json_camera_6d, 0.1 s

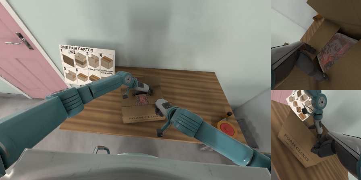R 117 116 568, -2 50 87, -27 -84 48, 0, tips 15 49 122, 22 46 124, 7 50 125. L 44 29 746, -1 43 90, -100 8 -5, 96, tips 17 7 123, 21 -106 124, 4 -106 125. Base. Head 4 54. Camera 1524, 0 -59 -81
{"right": {"position": [0.117, 0.116, 0.568], "rotation": [-0.963, 0.221, -0.153, -0.268, -0.837, 0.477], "gripper": 0.000, "thumb": [0.015, 0.049, 0.122], "index": [0.022, 0.046, 0.124], "middle": [0.007, 0.050, 0.125]}, "left": {"position": [0.044, 0.029, 0.746], "rotation": [0.093, 0.897, -0.432, -0.996, 0.079, -0.050], "gripper": 0.096, "thumb": [0.017, 0.007, 0.123], "index": [0.021, -0.106, 0.124], "middle": [0.004, -0.106, 0.125]}, "base": [0.000, 0.000, 0.000], "head": [0.070, 0.942]}

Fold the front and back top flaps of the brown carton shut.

{"right": {"position": [0.118, 0.116, 0.566], "rotation": [-0.964, 0.215, -0.154, -0.264, -0.822, 0.504], "gripper": 0.000, "thumb": [0.019, 0.075, 0.106], "index": [0.019, 0.028, 0.113], "middle": [0.005, 0.038, 0.118]}, "left": {"position": [0.044, 0.031, 0.747], "rotation": [0.093, 0.896, -0.434, -0.996, 0.078, -0.051], "gripper": 0.096, "thumb": [0.019, 0.007, 0.123], "index": [0.021, -0.107, 0.124], "middle": [0.004, -0.108, 0.125]}, "base": [0.000, 0.000, 0.000], "head": [0.068, 0.943]}
